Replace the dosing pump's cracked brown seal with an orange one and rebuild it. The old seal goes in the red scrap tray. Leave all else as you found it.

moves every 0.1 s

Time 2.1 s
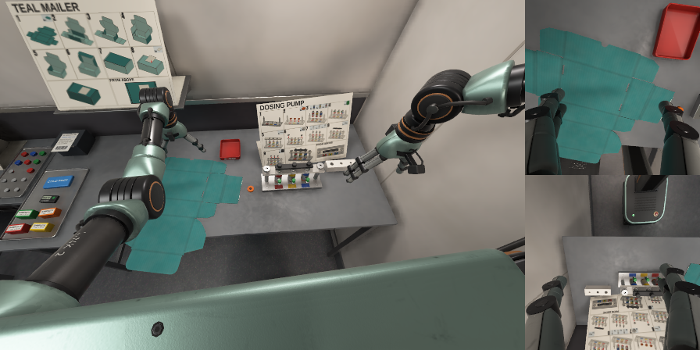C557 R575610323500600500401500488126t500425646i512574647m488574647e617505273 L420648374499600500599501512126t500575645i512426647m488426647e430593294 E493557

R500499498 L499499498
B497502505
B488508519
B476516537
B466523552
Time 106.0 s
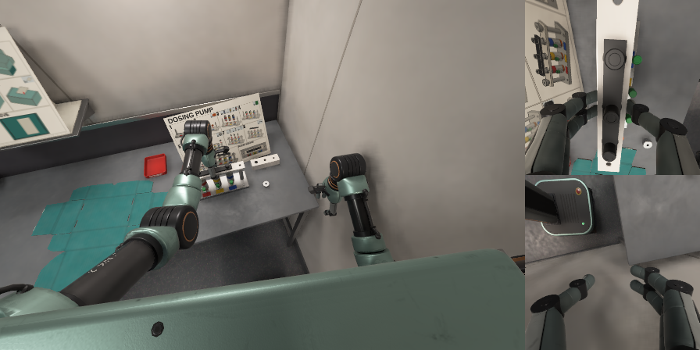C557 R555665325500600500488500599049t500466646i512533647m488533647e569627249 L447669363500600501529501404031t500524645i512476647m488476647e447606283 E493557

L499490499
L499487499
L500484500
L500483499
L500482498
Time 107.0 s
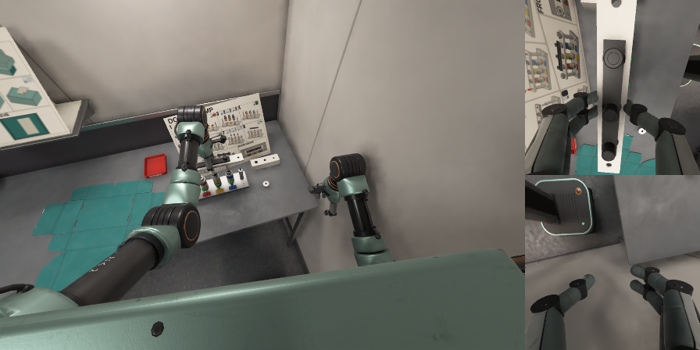C557 R555665325500600500488500599049t500466646i512533647m488533647e569627249 L447654363500600501529501404026t500521644i512477646m488478647e448606283 E493557

L500484500
L500486499
L500488498
hold
L500497498
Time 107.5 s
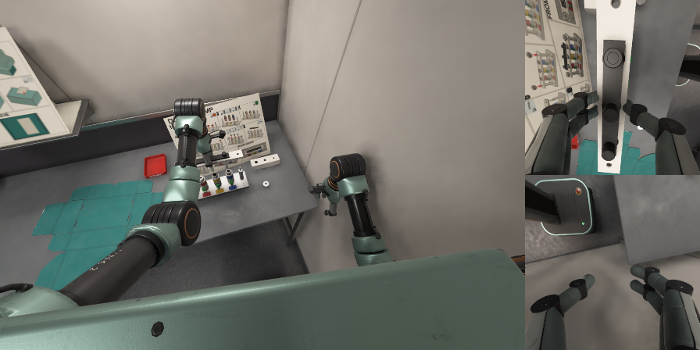C557 R555665325500600500488500599049t500466646i512533647m488533647e569627249 L447649363500600501529501404026t500521644i512477647m488478647e449604284 E493557

hold
hold
B501503504
B504511514
B507523529
B510535544
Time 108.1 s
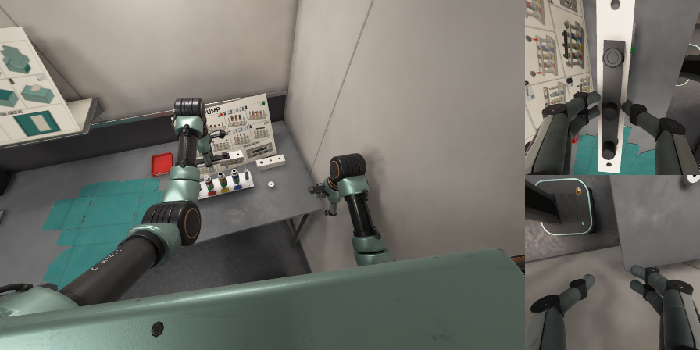C557 R554665326499600500487500599049t500466646i512533647m488533647e565627250 L446649363499600501529501404025t500520643i512478647m488478647e445604285 E493557

B513545557
Lt500469484m500528488 B515552565
B515556569
B514555569
B513551565
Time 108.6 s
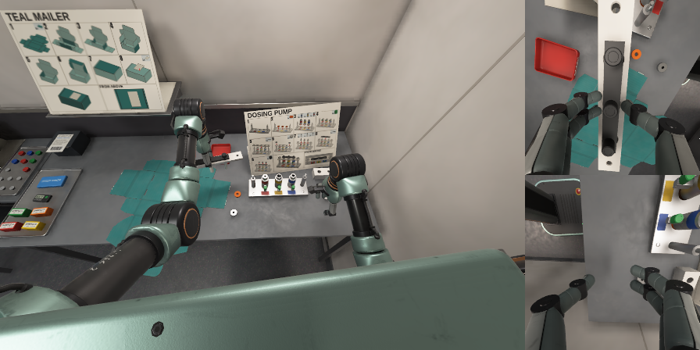C557 R555665325500600500488500599049t500466646i512533647m488533647e566627250 L447650362500600500529501404026t500520644i512478647m488478647e445604282 E493557

Lt500472485i500526489m500526489 B512547560
Lt500483491i500520492m500517493 B511539550
L501500499t500489495i500514495m500513495 B508528536
Lt500488494m500513494 B505517522
L505498499t500512510i500495506m500494506 B498494492
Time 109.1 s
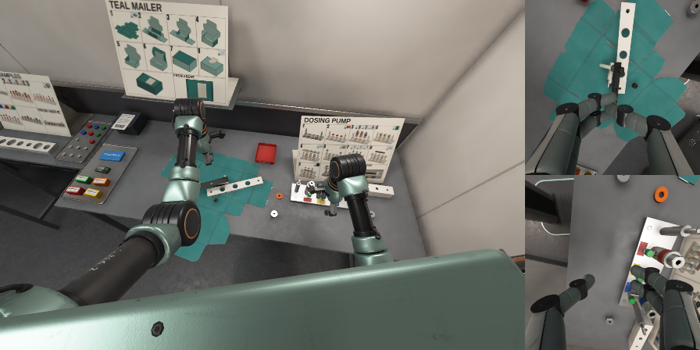C557 R556665325501600500488500599049t500466646i512533647m488533647e571627248 L448650363500600501529501404000t500498636i512497642m488497641e451605284 E493557

R506500498 Lt500511509i500496505m500495505
Lt500508507i500498503m500497504
Lt500502504i500502501m500502502
Lt500496498i500505498m500504498
Lt500481490i500516493m500515493
